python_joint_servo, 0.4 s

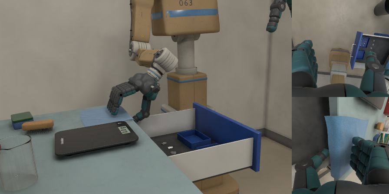R joints 8 12 86 -33 -93 89, 433 -502 847, -1 -70 -71, 0 -71 70, 68, tips 0 -48 180, 43 45 184, 14 45 184, -14 45 184, -43 45 184. L joints 78 -1 37 11 -108 120, 690 29 1146, 4 3 -100, 13 -99 -2, 156, tips 0 97 180, 43 -93 183, 14 -93 183, -14 -93 183, -43 -93 183. Torso joints 650. Camera 1357 -710 1144, -92 30 -25, 33 94 -6
right.servo_j([0.133, 0.208, 1.494, -0.576, -1.624, 1.559])
right.gripper.move(0.068)
right.move_thumb(0.000, -0.048, 0.180)
right.move_index(0.043, 0.045, 0.184)
right.move_middle(0.014, 0.045, 0.184)
right.move_ring(-0.014, 0.045, 0.184)
right.move_little(-0.043, 0.045, 0.184)
left.servo_j([1.355, -0.022, 0.654, 0.187, -1.883, 2.089])
left.gripper.move(0.156)
left.move_thumb(0.000, 0.097, 0.180)
left.move_index(0.043, -0.093, 0.183)
left.move_middle(0.014, -0.093, 0.183)
left.move_ring(-0.014, -0.093, 0.183)
left.move_little(-0.043, -0.093, 0.183)
torso.move(0.650)

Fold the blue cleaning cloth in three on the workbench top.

right.servo_j([0.132, 0.203, 1.495, -0.588, -1.622, 1.560])
right.gripper.move(0.069)
right.move_thumb(0.000, -0.049, 0.180)
right.move_index(0.043, 0.045, 0.183)
